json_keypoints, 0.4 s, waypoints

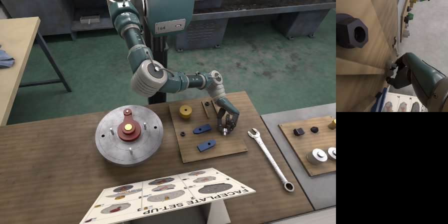R 520 149 17, 69 -43 -58, 53 85 0, 9, tips 15 29 124, 16 63 125, 6 44 69, -10 40 61, -21 40 55. Base. Camera 840 -230 734, -55 19 -82, 30 95 2
{"arm": {"points": [436.8, 200.6, 86.4, 512.5, 136.7, 17.2, 527.8, 161.2, 17.2], "thumb": [15.2, 29.3, 124.2], "index": [15.7, 62.6, 125.0], "middle": [6.2, 43.7, 68.9], "ring": [-9.6, 40.5, 61.0], "little": [-20.9, 39.7, 55.1]}, "base": [0.0, 0.0, 0.000]}

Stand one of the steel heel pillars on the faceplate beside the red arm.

{"arm": {"points": [436.6, 200.7, 104.1, 514.6, 140.5, 34.9, 525.2, 157.5, 34.9], "thumb": [16.1, 43.1, 120.5], "index": [17.6, 49.4, 120.9], "middle": [6.2, 43.7, 65.0], "ring": [-9.6, 41.4, 57.2], "little": [-21.1, 40.5, 52.4]}, "base": [0.2, -0.3, 0.000]}
